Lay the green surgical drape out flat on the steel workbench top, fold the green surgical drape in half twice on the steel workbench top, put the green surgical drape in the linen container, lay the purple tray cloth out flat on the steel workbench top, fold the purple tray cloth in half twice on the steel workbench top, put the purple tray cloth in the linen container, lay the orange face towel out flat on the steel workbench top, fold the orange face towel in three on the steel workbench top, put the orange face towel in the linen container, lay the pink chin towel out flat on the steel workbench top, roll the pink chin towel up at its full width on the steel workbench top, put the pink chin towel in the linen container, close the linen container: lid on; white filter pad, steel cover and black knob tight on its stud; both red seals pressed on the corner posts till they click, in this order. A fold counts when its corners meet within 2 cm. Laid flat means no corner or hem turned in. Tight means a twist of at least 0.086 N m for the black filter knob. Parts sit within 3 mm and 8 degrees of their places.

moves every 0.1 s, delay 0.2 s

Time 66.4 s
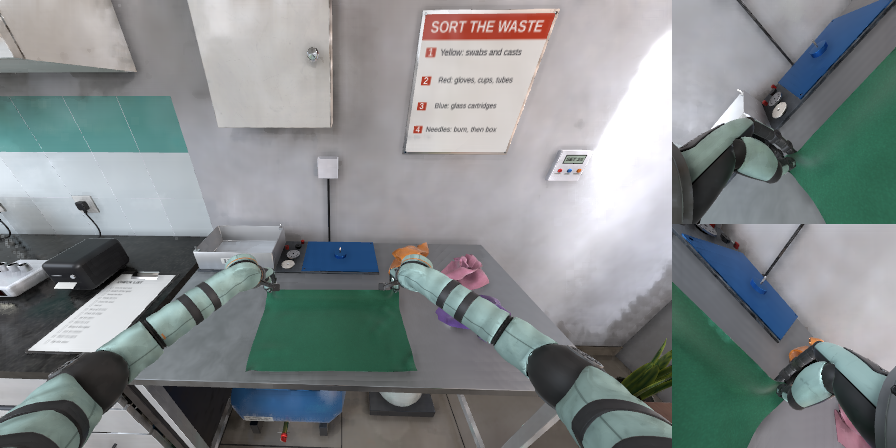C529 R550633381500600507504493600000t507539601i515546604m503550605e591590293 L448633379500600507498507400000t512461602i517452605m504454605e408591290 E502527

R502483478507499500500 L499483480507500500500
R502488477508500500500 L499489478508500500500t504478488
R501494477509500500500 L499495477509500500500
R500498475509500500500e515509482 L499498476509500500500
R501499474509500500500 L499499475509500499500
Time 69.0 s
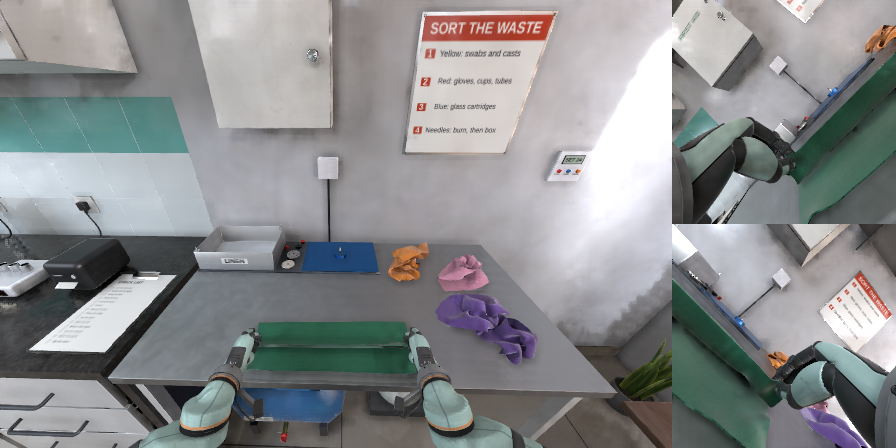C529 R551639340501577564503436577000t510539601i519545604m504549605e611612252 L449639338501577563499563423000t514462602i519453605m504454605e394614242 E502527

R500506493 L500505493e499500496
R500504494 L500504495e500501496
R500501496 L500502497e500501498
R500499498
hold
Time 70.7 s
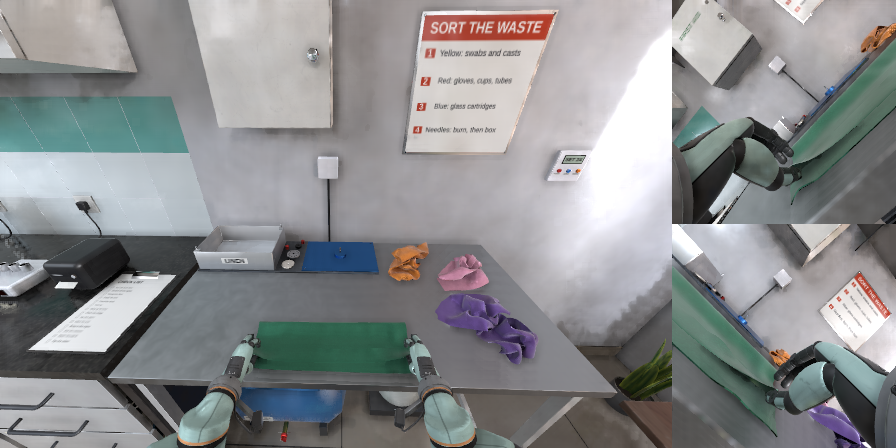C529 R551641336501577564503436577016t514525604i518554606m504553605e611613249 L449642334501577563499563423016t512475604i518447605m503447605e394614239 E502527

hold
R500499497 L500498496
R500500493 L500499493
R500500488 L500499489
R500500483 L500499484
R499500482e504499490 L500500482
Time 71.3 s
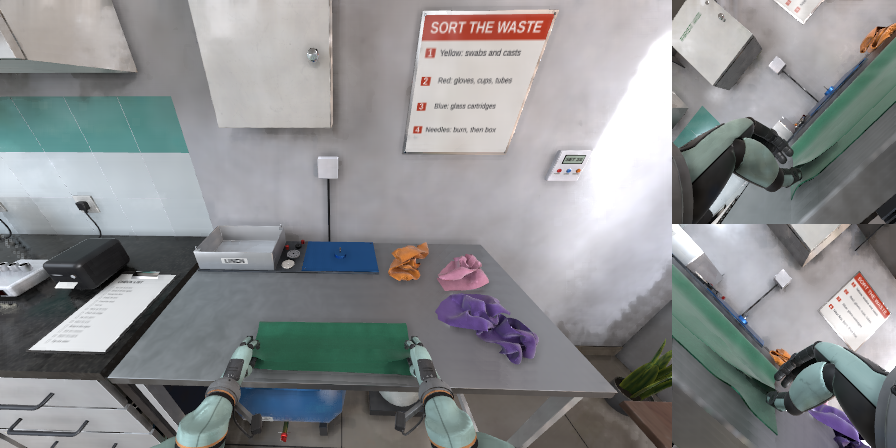C529 R551642333501577564503436577016t513525604i518553605m504554605e611613246 L449642332501577563499563423017t513475604i518446605m503446605e394614236 E502527

R499500483t500498500i500502500m500501500 L500500483t500501500i500499500m500499500
R500498486499499500500t500497500 L499499486499501500500
R501496487496498500500t500496500 L499496487497502500500
R502486489492496500500t500492500i500504500m500505500 L498485490493503500500t500504500i500496500m500496500e483484505
R503472491488494500500t500498500i500501500m500502500 L496472492488506501500t500501500i500499500m500499500
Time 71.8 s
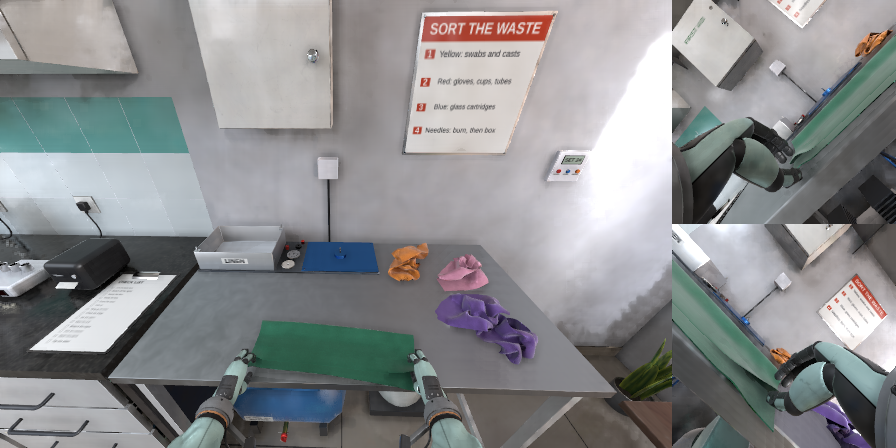C529 R551642326500578562502438578017t513525604i518555605m504555605e613613242 L449642324502578562498563422018t513476604i518445605m503445606e393614231 E502527

R503469494489494500500t500496500i500505500m500505500 L497470493488506501500t500505500i500495500m500495500
R502475496492495499500e514480512 L498475495491504501500
R501484497495497499500 L499484498495503501500
L499493499
L500497499
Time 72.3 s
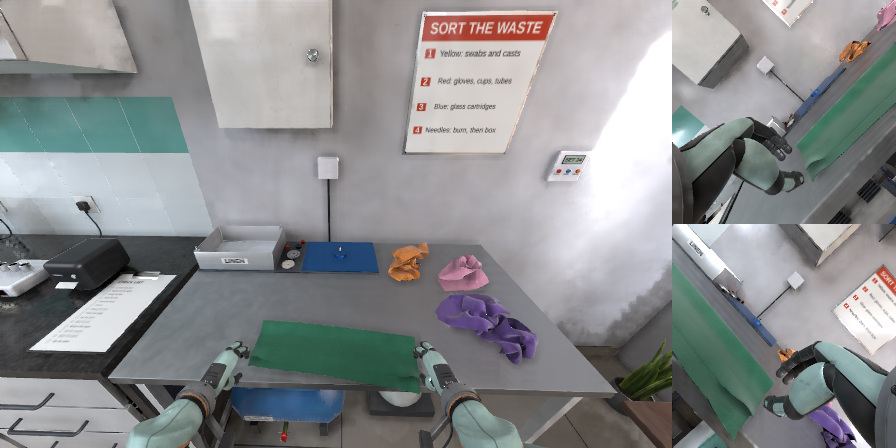C529 R552630322496588547494453588029t513519604i518560605m504560605e621602246 L448630320505588547490547413028t512481604i518440605m503440606e382601237 E502527

hold
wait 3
R500499500
hold
hold
L501498503497499500500
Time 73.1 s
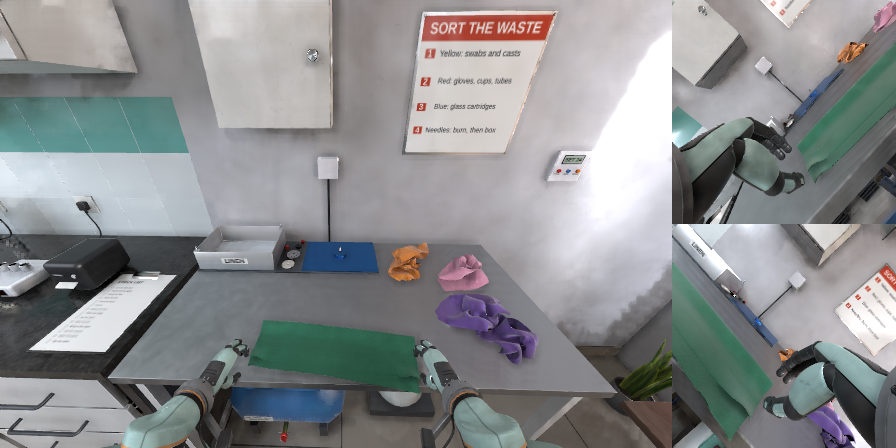C529 R552630322496588547494453588029t513519604i518561605m504560605e621602246 L448630320506588547489547413029t512481604i518440605m503440606e381601237 E502527

L502498508494499500500
L503499513489499501500
L504500516486498501500
L505500517484498501500
L505499517484498501500e509494537
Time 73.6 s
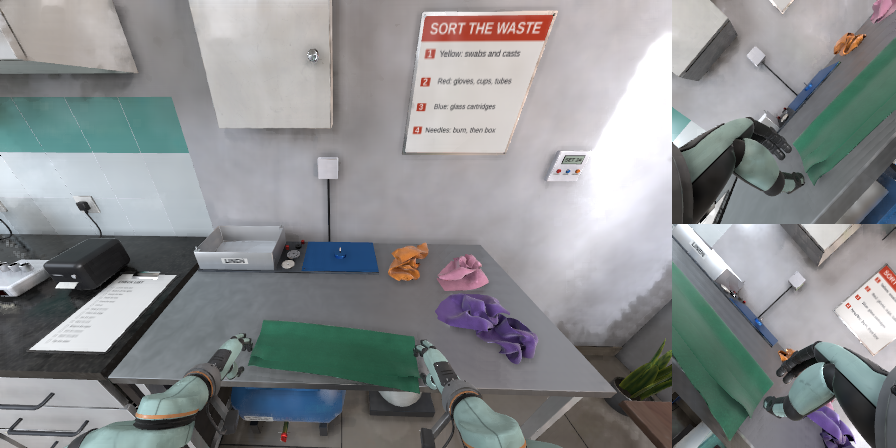C529 R552630322496588547494453588029t513519604i518561605m504560605e621602246 L449630324504593536491536407029t512482604i518440605m503440606e383601244 E502527

L504500515484498501500
L503502513484498501500
L503502511484498501500
L502503509484498502500
L501504508484498502500
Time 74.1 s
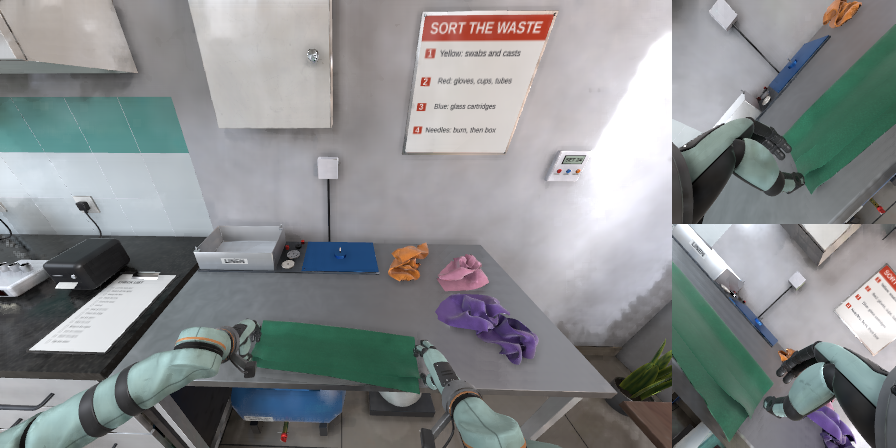C529 R552630322496588547494453588029t513519604i518561605m504560605e621602246 L451632333501600503495503400029t512482604i518440605m503440606e389598265 E502527

L501504507484498501500
L501505504486498501500
L501507501490499501500
L500510499495499500500
L500512499
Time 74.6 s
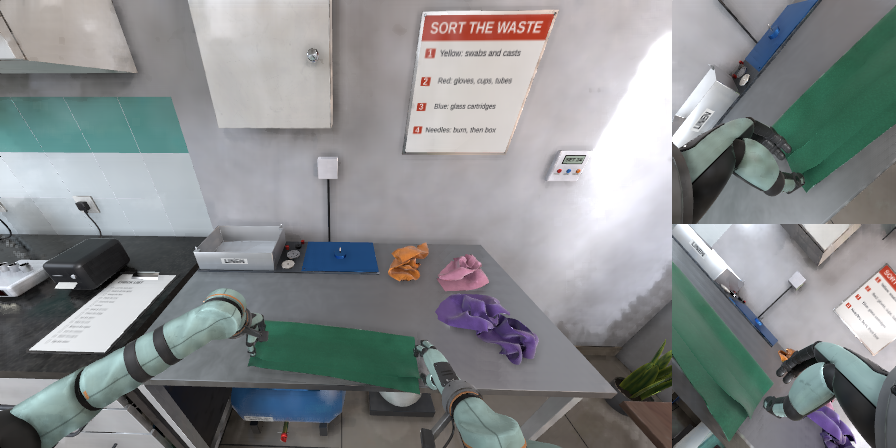C529 R552630322496588547494453588029t513519604i518561605m504560605e621602246 L451635335499597477498477403029t512482604i518440605m503440606e394596274 E502527

L500511499500500500500
L500507499
L500503499
hold
hold
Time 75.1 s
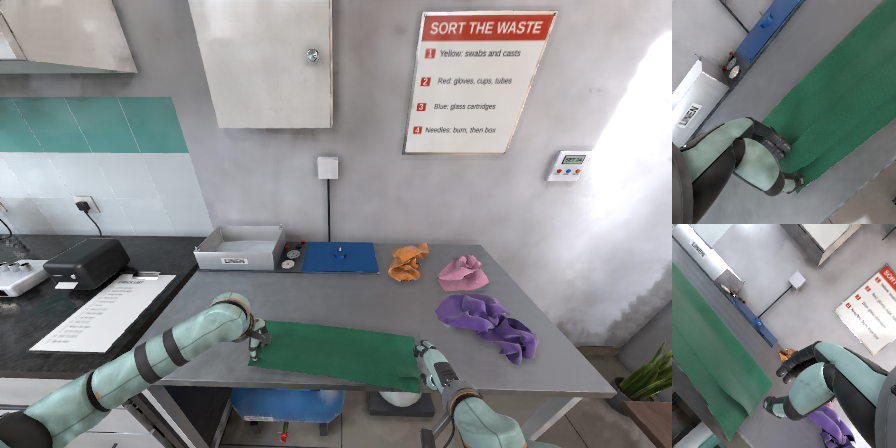C529 R552630322496588547494453588029t513519604i518561605m504560605e621602246 L451641335500597474498474403029t512482604i518440605m503440606e396598275 E502527

hold
hold
L500499499
L500500499
hold
L500500499
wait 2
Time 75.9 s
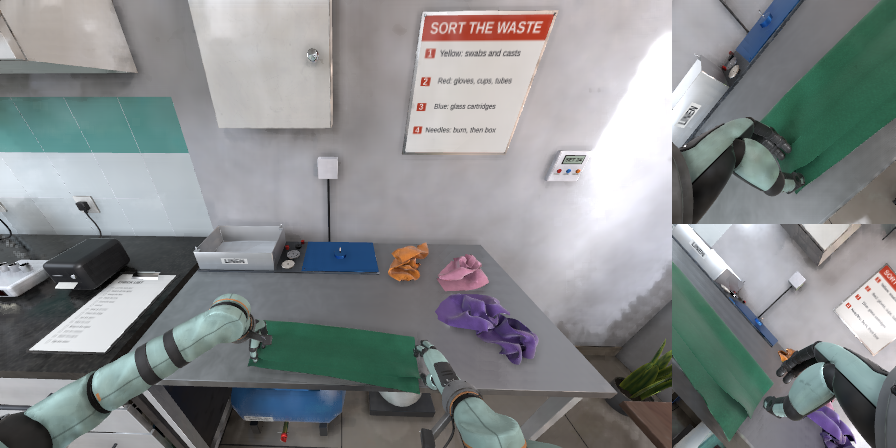C529 R552630322496588547494453588029t513519604i518561605m504560605e621602246 L451642335500597475498475403029t512482604i518440605m503440606e396598274 E502527

L500499499
L499500497
L499500494
L500499493
L500499492
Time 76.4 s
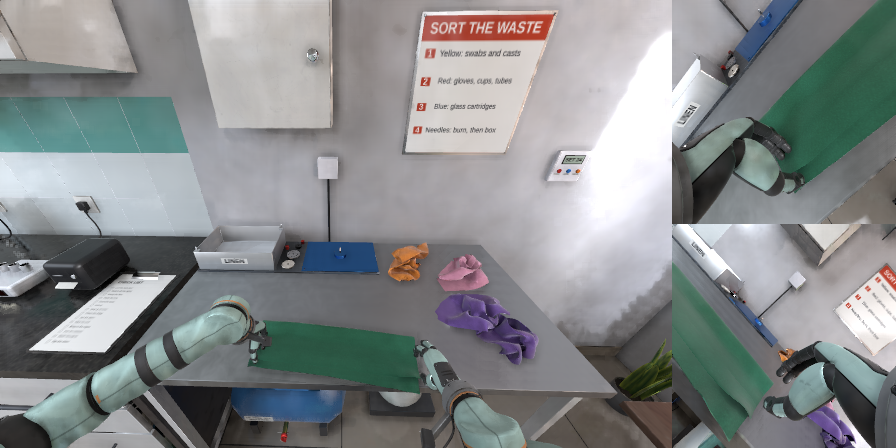C529 R552630322496588547494453588029t513519604i518561605m504560605e621602246 L451642334500597475498475403029t512482604i518440605m503440606e395598274 E502527

L500500492
L500500492
L500500492
L499499492
L499499492m500499500
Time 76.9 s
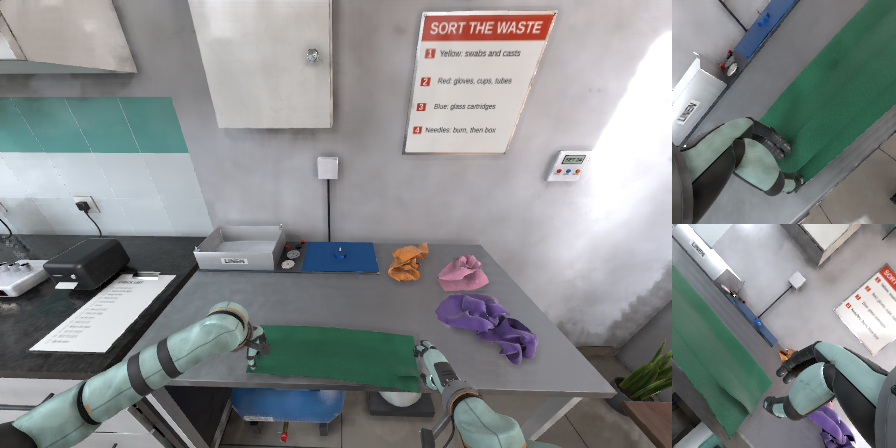C529 R552630322496588547494453588029t513519604i518561605m504560605e621602246 L451642331499597475498475403029t512482604i518440605m503440605e394599272 E502527

L500500492i500499500
L500500492m501499500
L500499492
L500499492i500500501
L499500492m500499500
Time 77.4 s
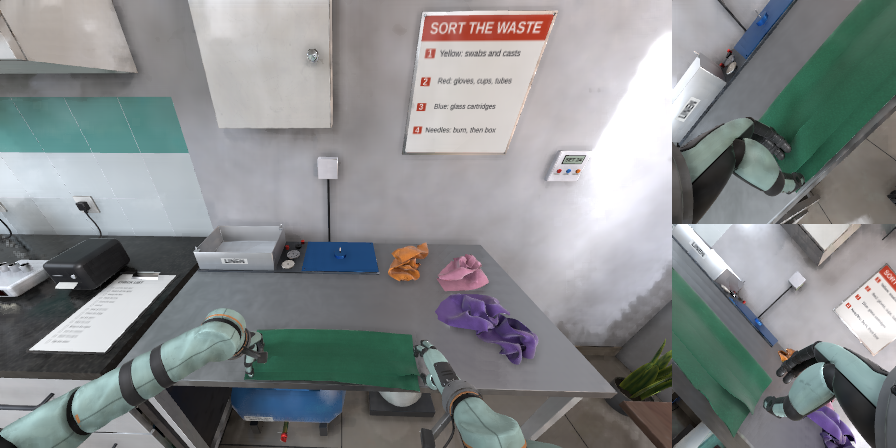C529 R552630322496588547494453588029t513519604i518561605m504560605e621602246 L451642326499597475498475403030t512482604i518439605m504440605e392599269 E502527

L499500492
L500500492
L500500492
L499499491
L499499491
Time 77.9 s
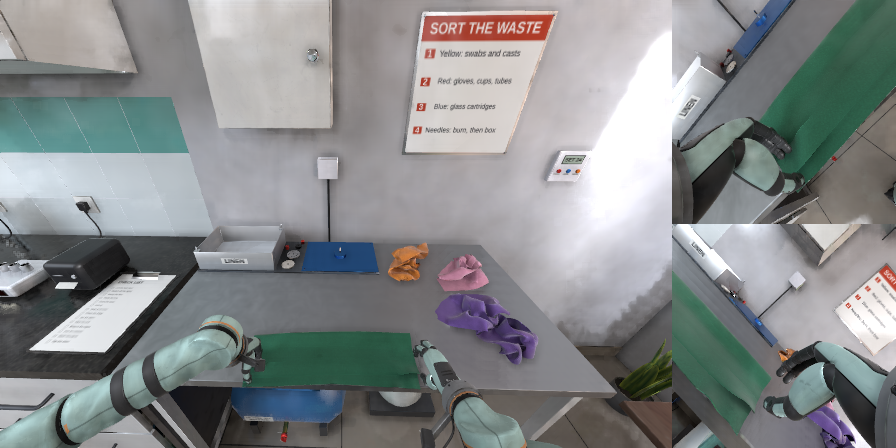C529 R552630322496588547494453588029t513519604i518561605m504560605e621602246 L451642323500597475498475403030t512482604i518440606m504439605e391599268 E502527

L500500492
L500500494i501499499
hold
hold
Lm499500500
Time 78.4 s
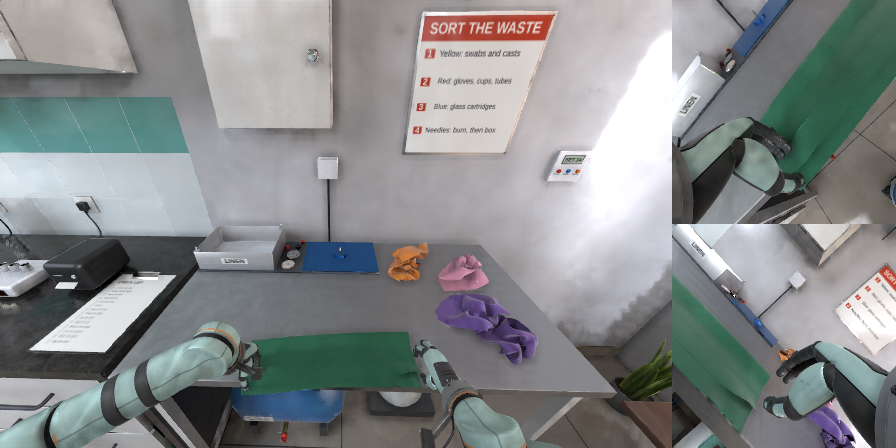C529 R552630322496588547494453588029t513519604i518561605m504560605e621602246 L451642320499597475498475403030t512482604i518439605m504439605e390599266 E502527

hold
R500499500498500500500
R499498502496500500500 Li500500501m500500501
R497499503492500500500 Li499500501
R495500505487500499500
R495500506484500498500
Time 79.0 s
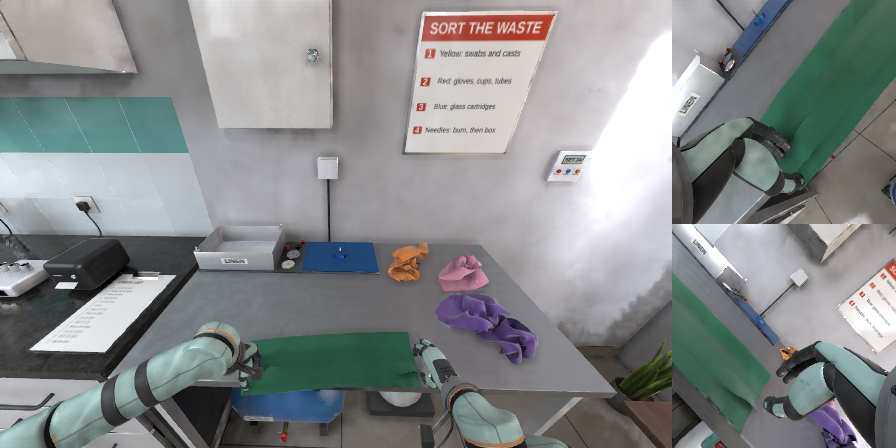C529 R551630323496591541494459591030t513519604i518561605m504560605e621602249 L451642320499597475498475403030t512482604i518439605m503439605e390599266 E502527

R494501506483500499500
R495502505483500499500
R496503504484500499500 Li500499500
R496504503484500499500
R497505504483500498500
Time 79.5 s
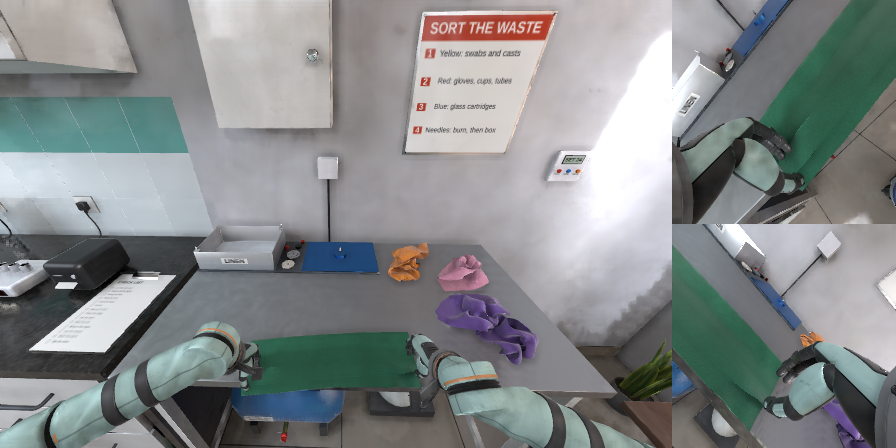C529 R549632325498599514493486599030t513518604i518561605m504560605e617601259 L451642320499597475498475403029t512482604i517440606m503440606e390599266 E502527

R498506504483500498500e492491523
R498507503483500499500 Lm500499500
R499508501487500499500
R499510499
R500511499499500500500 L500499498
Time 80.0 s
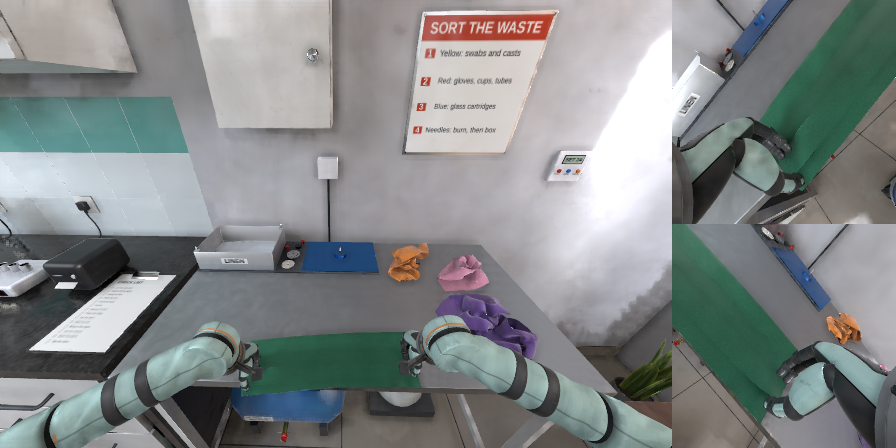C529 R548638326502598481493519598030t513518604i518561605m504560605e611598271 L451642320500597475498475403029t512482604i518440605m503440605e390599265 E502527

R500509499
R500505499 Li500499500m501499500
hold
hold
R500499499
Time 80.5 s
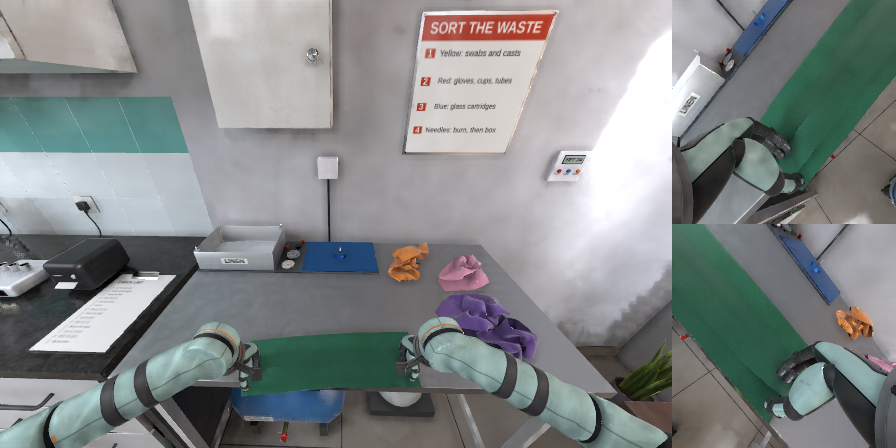C529 R548642326502598480493520598030t513518604i518561605m504560605e611599271 L451642319500597475498475403030t512482604i518439605m504439605e390599266 E502527

Lm500499500
hold
R500499499
Lm499500500
R500500499
Li501499500
hold
R500500499
hold
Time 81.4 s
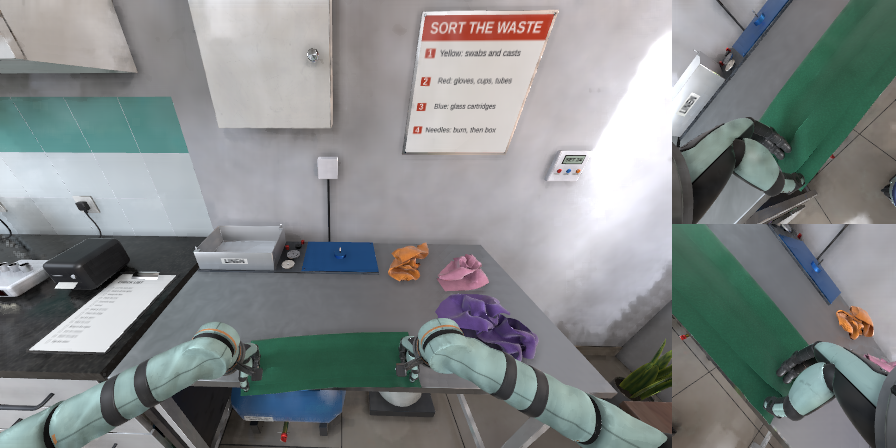C529 R548642326502598480493520598030t513518604i518561605m504560605e611600270 L451642319500597475498475403030t512482604i518439605m503439605e390599266 E502527

R500499498
R500499495
R500500493
R500500493 Li499500500
R500500494 Lm500500501
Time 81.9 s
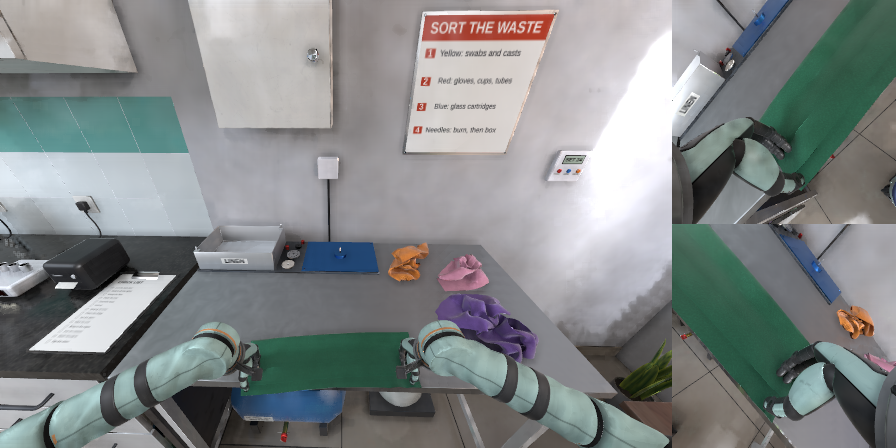C529 R548643325502598480493520598030t513518604i518561605m504560605e611600270 L451642319500597475498475403030t512482604i518439605m503439605e390599265 E502527

R500500494
R500499493
R500499493
R500500493m500501501
R500500493
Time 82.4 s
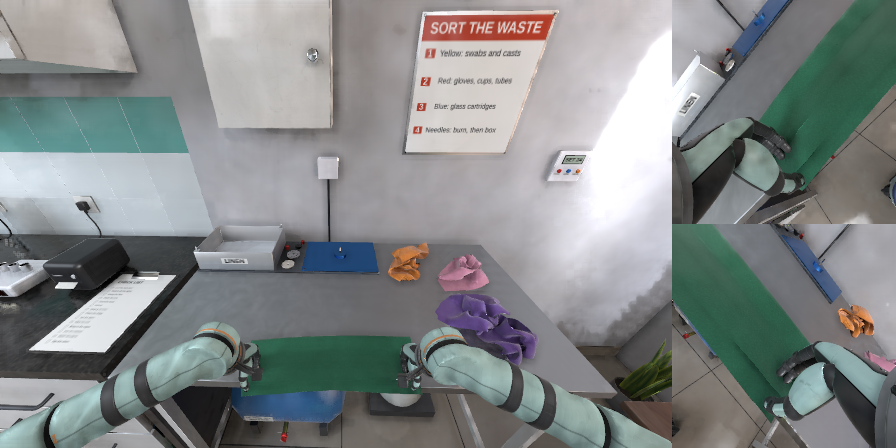C529 R548643322502598480493520598029t513518604i518561605m504560605e612600268 L451642320500597475498475403030t512482604i517439605m503440606e390599266 E502527

R500499495 Lm501499500
R500499497
hold
hold
R501490498 L500490498i501500500m500499500
R501482496501500500500 L500482496501500500500
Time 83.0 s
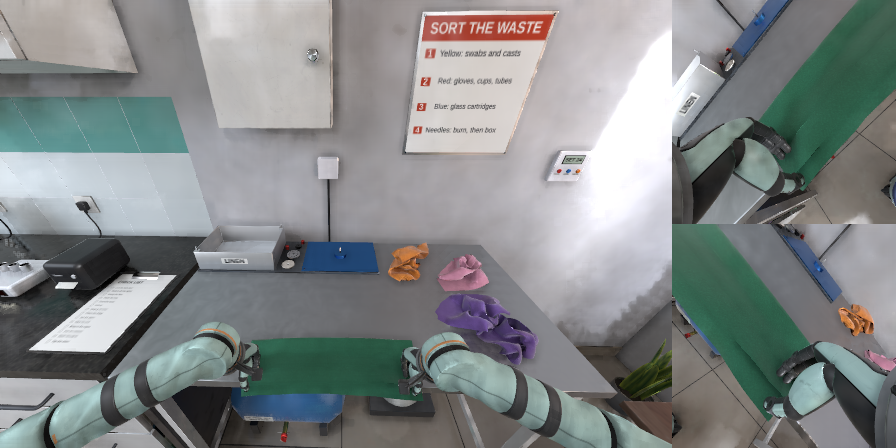C529 R547643320502598480493520598030t513518604i518561605m504560605e612601267 L451642320499597475498475403030t512482604i517439605m504440605e390599266 E502527

R500484494505499501500 L500484494505502499500
R500490492509498502500 L500490492510504498500m499500500
R501494491512498502500 L500494490513504498500i499500500
R501496490513498502500m500500499 L500496489514504498500m500501500
R501497490513497502500 L499497489514504498500
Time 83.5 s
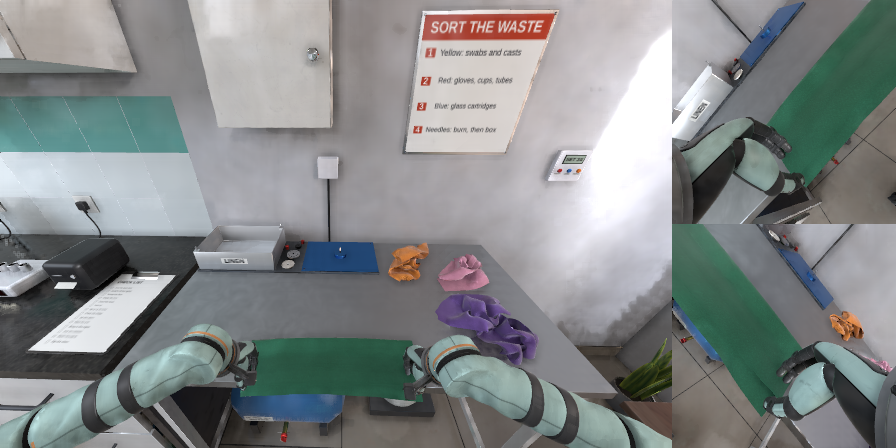C529 R548637318500599487491513599030t513518604i518561605m504561606e615599265 L451637317500598482495482402030t512482604i518439605m504439605e387597263 E502527

R502498490513497502500 L499498489514505498500
R502499490514497502500 L499499489515505498500
R502498490514497502500 L499499489515504497500
R502498490513498502500 L499499489515504497500
R503499490513498502500 L499499489515505498500
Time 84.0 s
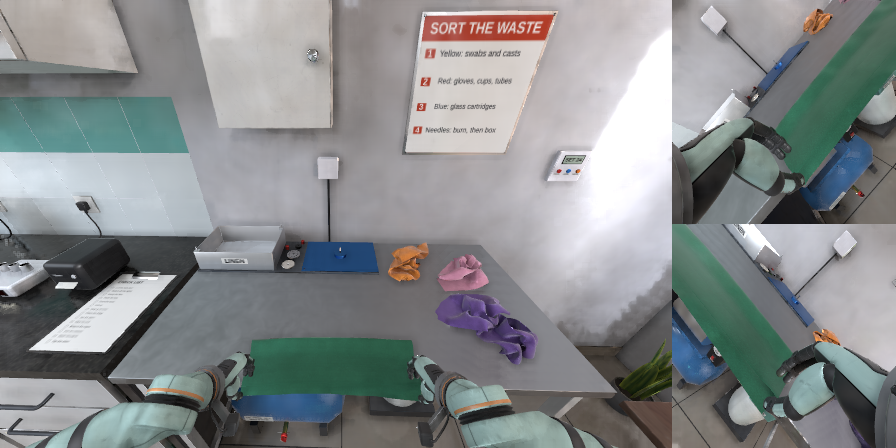C529 R548636313496599515486484598030t513518604i518561605m504561605e621601250 L451636313504599512486513402030t512482604i517439605m504440605e381598245 E502527

R503500490514497502500 L499500490514505498500
R503500491514497502500 L499500490514504497500
R503500492514498502500e505497478 L499499491515504497500
R503500492514498502500e504498478 L499500493515504497500
R503503492514497503500e502501475 L498503494515503497500
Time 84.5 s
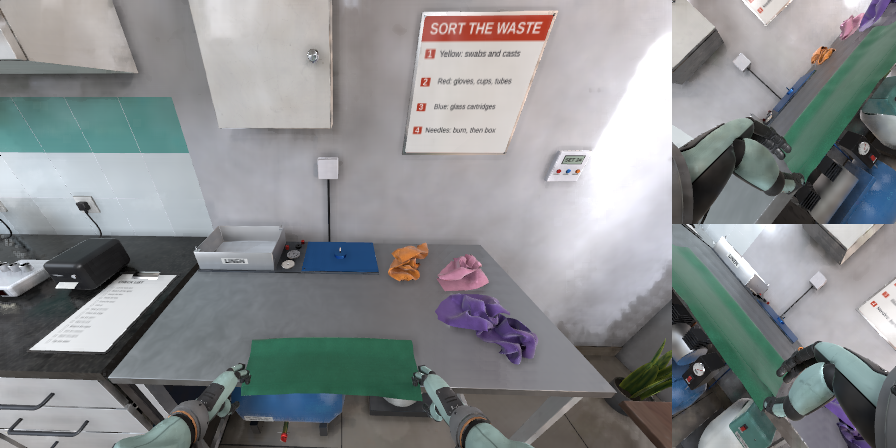C529 R550636310491591539482459590030t513518604i518561605m504561605e625601237 L450636308511592538479540411030t512482604i517439605m504440605e379598229 E502527

R503507493515498504500e499504473 L497507494515503496500
R504510493516498504500 L497510495516503495500
R503512493515497503500 L497512495515502495500e531522456
R503511495511498502500 L497510496511501497500e533521463
R502507497507499502500 L497508497507501499500e530517472
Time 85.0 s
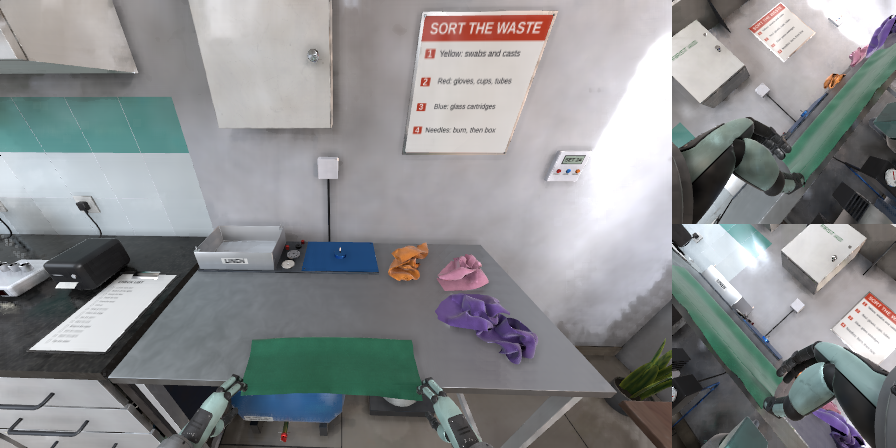C529 R551639306483576562482435574030t513518604i518561605m504561605e623603223 L449639306521576562478565427030t512482604i517439605m504440605e389605208 E502527

R501503499504499501500 L498505499e518510484
hold
hold
hold
hold
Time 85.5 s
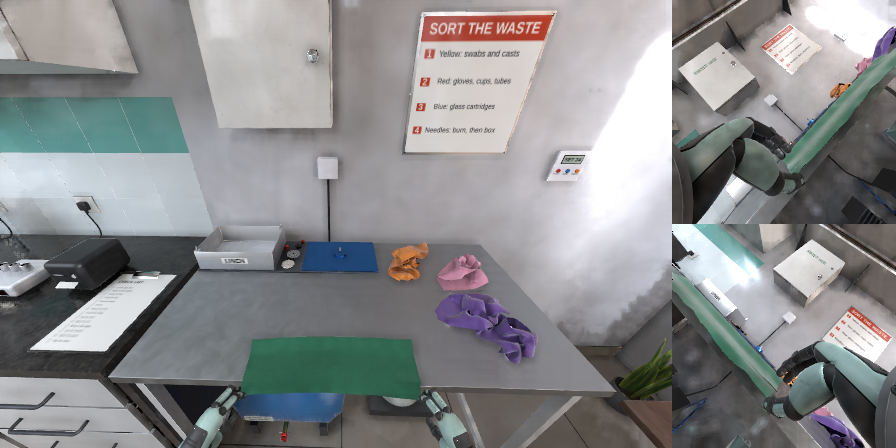C529 R552641305480570569482428567030t513518604i518561605m504561605e622604220 L448642305523570567478571433030t512482604i517439605m504440605e396609201 E502527

hold
R500499500
L500498501
hold
L500499501
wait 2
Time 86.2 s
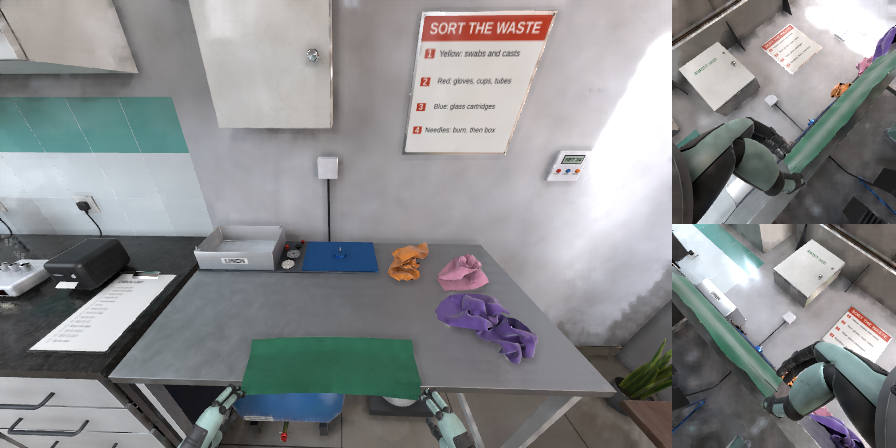C529 R552641305480570569482428567030t513518604i518561605m504561605e622604220 L448642305523570568478571433030t512482604i517439605m504440605e396609201 E502527

R500503501502501501500t500502500i500498500 L500502502503499499500e510506496
R500508503505502501500t501506499i500496499m500498500 L500508503505498498500t500498500i500502500m500501500e516510495
R500512505508503502500t500501500i500499500m500500501 L500512505507497498500t501496500e504507508
R499513507510504503500t500507499i500496499m500497500 L501512507509497497500t500498500m500502500e494504519
R499508509507503502500t500498501i500500501m500498501 L501507508507498497500t500497500i500501500
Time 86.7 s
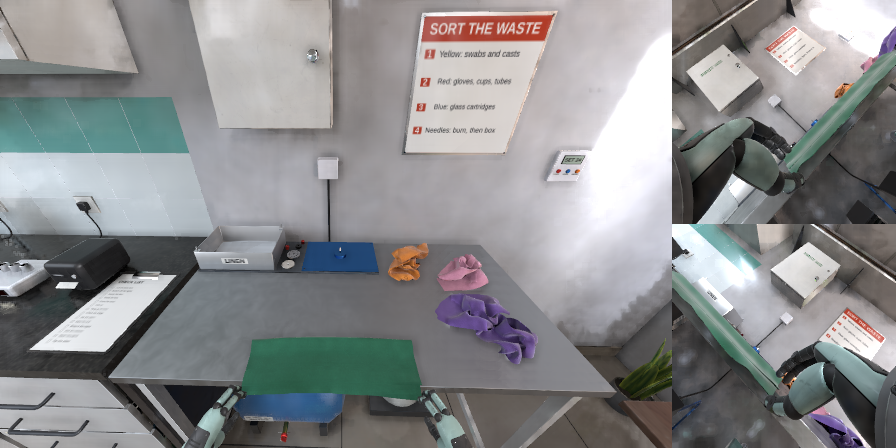C529 R552645307481564574485423562025t513522604i518558605m504560605e619608220 L448646307522565573482576438027t513480604i517441605m504440605e399612202 E502527

R499502511503501500500t500502500i500498500m500498500 L501502509504499499500t500501500
R498500512501500500500t500497501i500502501 L503500510
R497499512i500501500 L504499510500500500500
R498499509 L503498508
R499499506 L502498506
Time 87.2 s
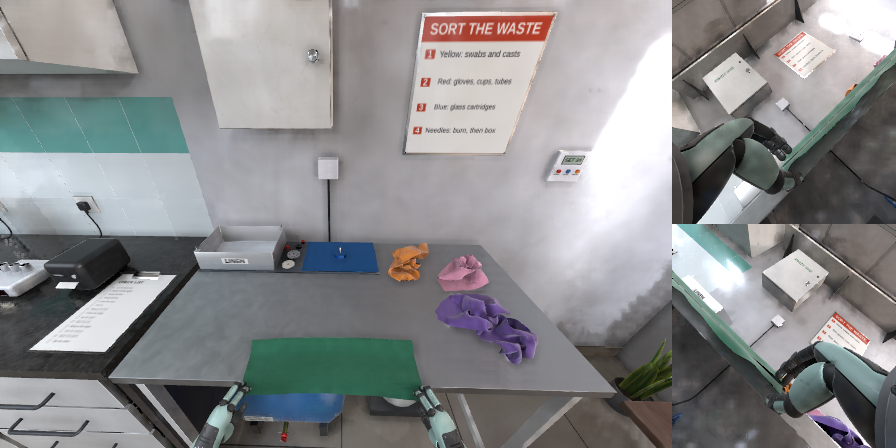C529 R551647312482558579488419557024t513522604i518558605m504558605e615612221 L450648312522558578485581444025t513479604i517442605m504442605e399614207 E502527

R499499503t500499500 L501499503
hold
hold
hold
hold
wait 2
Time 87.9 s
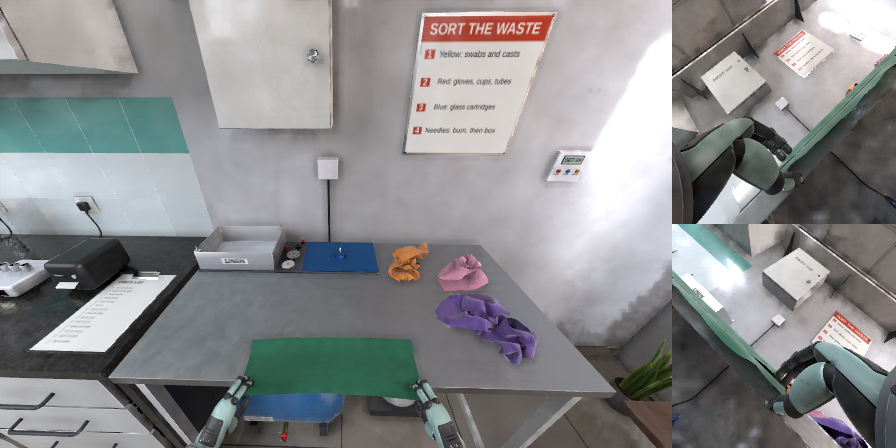C529 R550647314482558579488419557026t513520605i518558605m504558605e614613224 L450648314522559578485581444026t513480604i517442605m504442605e400616209 E502527

hold
Rt500501500i500499500m500499500 L500499499t500496500i500504500m500504500
Rt501509498i500495499m500497499 Lt501493498i500504499m500502499
Rt500503500i500498500m500497500 Lt500498500i500501500m500502500
Rt500506499i500496499m500498499 Lt500496499i500502499m500502499
Rt501514496i500491498m500495499 Lt501488497i500508498m500505499
Rt500501500i500499500m500499500 Lt500501500i500499500m499500500
Rt501508498i500495499m500496499 Lt501492498i500504499m500503499
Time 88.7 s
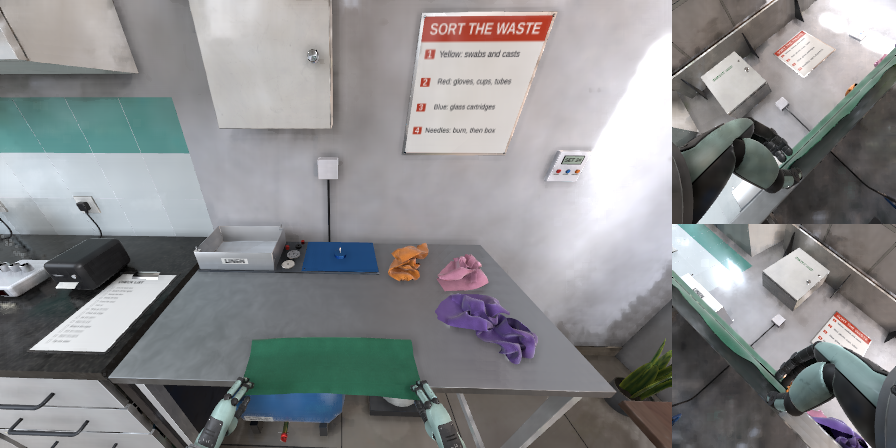C529 R550647314482558579488419557017t513526604i518555605m504555605e614613224 L450648314522559578485581443017t513475604i517445604m504445605e400616209 E502527

Rt500501500i500498500m500498500 Lt499506502i500497502m500499501
Rt501510497i499492498m500495499 Lt499501502i500501501m500503501
Rt502518492i499488495m500493497 Lt499502502i500501501m500503501
Rt502519490i499487494m500492497 Lt500497500i500504500m500504500
Rt502518491i500487494m500493498 Lt500495500i500504500m500505500
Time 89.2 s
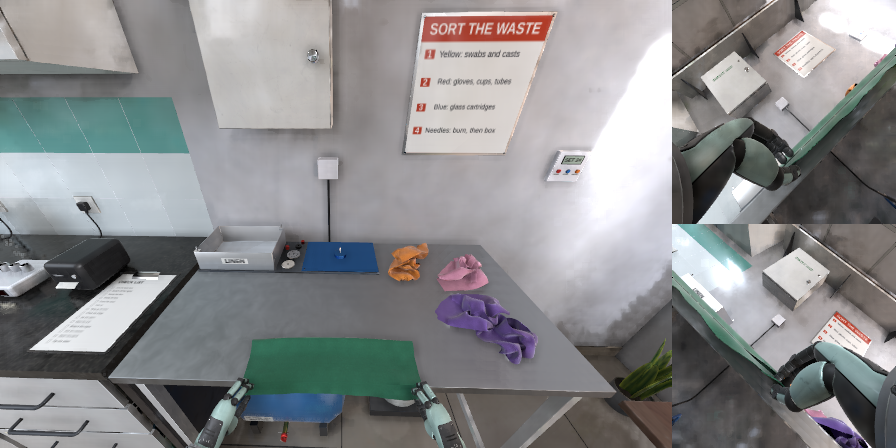C529 R550647314482558579488419557001t514535602i517547604m504550604e614613224 L450648314522559578485581444013t513473604i517447605m504448605e400616209 E502527

Lt500495500i500504500m500505500
Rt502518491i499486494 Li500504500m500505500
Rt502518491i498485494m500494498 Lt500496500i500505500m500505500
Lt500495500i500505500m500505500
Rt503519490i499484493 Lt500495500i500505500m500505500
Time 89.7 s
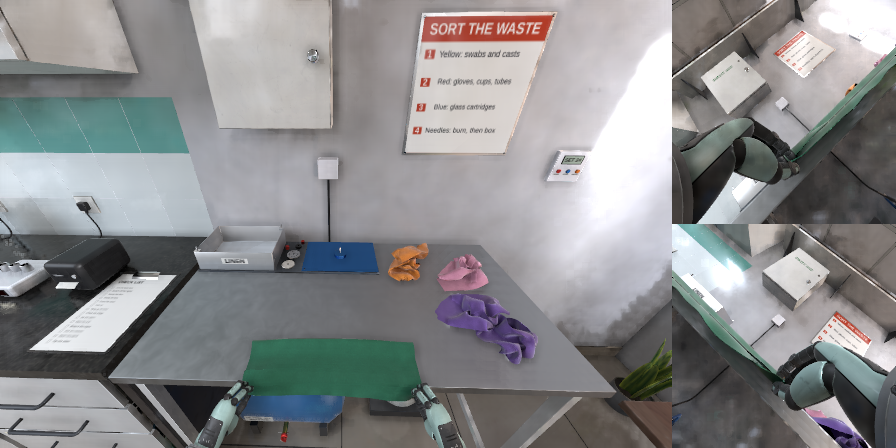C529 R550647314482558579488419557000t513538601i517547604m503546603e614613224 L450648314522559578485581444001t513468605i517453605m504455605e400616209 E502527

Rt502520490m501493497 Lt500494500i500506499m500506500
Ri494489495 Lt500492499i500507498
R500499501m501492497 Lt500490497i500507498m500503498
Ri495489495 Lt502478492i499515494m501508495
Ri498486493 Lt503468486i497521490m501511493
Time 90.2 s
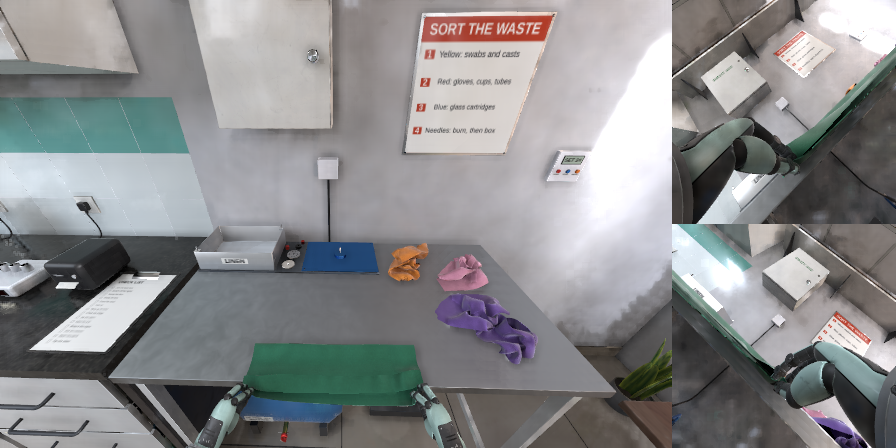C529 R550647314482558579488419557000t512540601i520543603m503546604e614613224 L450648314522559578485581444000t513467606i518456606m503459607e400616209 E502527

Rt505519490 Lt504463482i497524488m501513493
hold
hold
Ri500485492
Ri500484492m501492496 Li497520489
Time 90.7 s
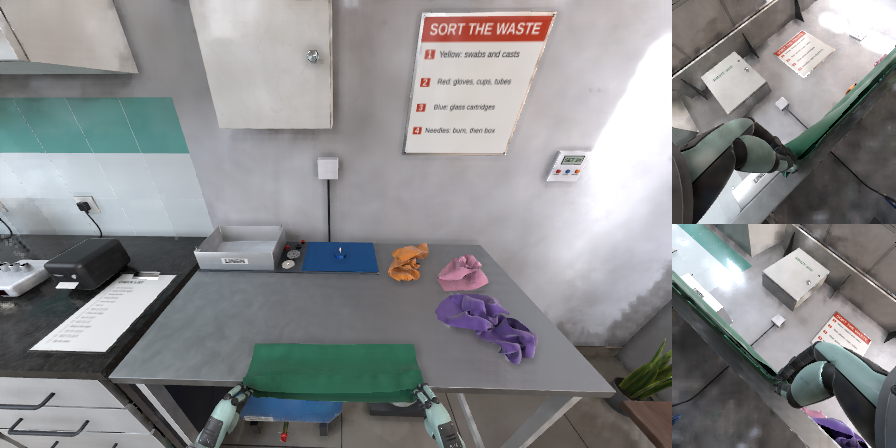C529 R550647314482558579488419557000t510540601i517545604m503546604e614613224 L450648314522559578485581443000t511464605i518460605m504462605e400616209 E502527

hold
hold
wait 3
R500492501 L500492501
R500483502 L500484503
R501473504499500500500 L500474505499500500500
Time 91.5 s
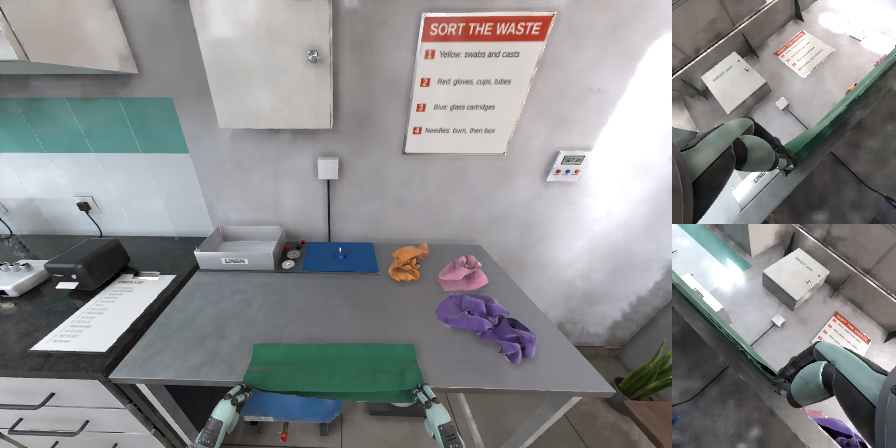C529 R550647314482558579488419557000t510540601i517545604m503546604e614613224 L450647314522559578485581443000t512461605i518463604m504461606e400616209 E502527

R501465506498500499500 L499467506498499501500e526510482
R500470506497500499500 L498470506497499501500e517508490
R501480506496500499500 L500478506497500501500e493499507
R500483507496500499500 L501483507496501501500e476491519
R499484507496500499500 L500485508495500501500e470486524
